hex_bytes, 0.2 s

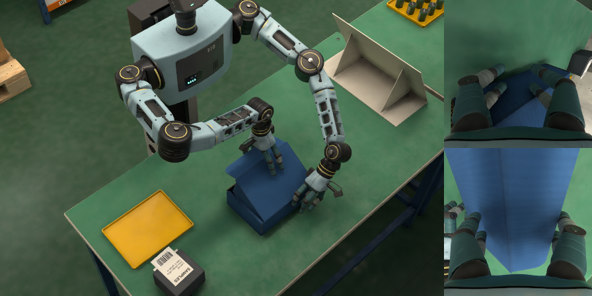R 118 1553 1134, 9 99 -12, -66 15 73, 112, tips 18 -66 131, 19 68 130, -19 67 130, -19 -66 132. L 249 1646 1011, -46 79 -40, -59 -61 -52, 39, tips 18 28 131, 19 -28 131, -19 -28 131, -19 28 131. Base. Camera 2500, -1 80 61, 100 1 0

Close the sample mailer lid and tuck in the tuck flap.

7FC7D982F83E7F18020008008008008007F28028007F0809800800800800800800800800800A638008008008008008008007FE7F3800800800800800800
